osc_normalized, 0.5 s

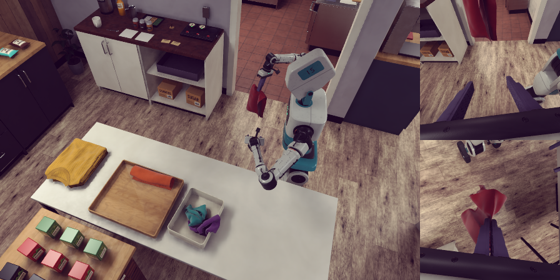R 351 -338 277, 18 19 -97, 56 79 26, 3. L 327 13 132, 4 -77 -64, -100 -5 0, 77. Base. Camera 329 1390 1721, 15 -62 -77, -97 -22 -1

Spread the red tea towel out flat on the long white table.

[0.006, 0.003, 0.001, 0.000, 0.000, 0.000, 1.00, 0.000, 0.003, -0.001, 0.000, 0.000, 0.000, -0.20, -0.016, -0.004, -0.182]
